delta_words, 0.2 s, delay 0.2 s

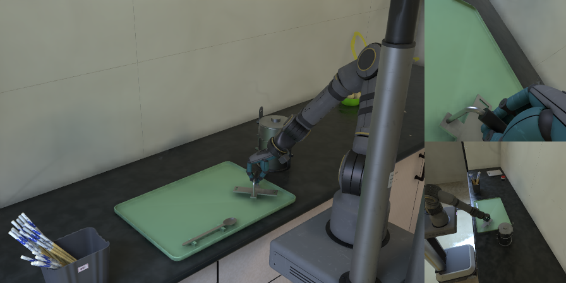R 133 761 1332, 0 100 0, -91 0 41, 0, tips 14 40 101, 20 45 104, 5 43 102. Base. Camera 819, 0 43 90, 100 1 0

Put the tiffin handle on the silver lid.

R right 1 up 40 away 3t501509497i499495498m500496499 B500500500
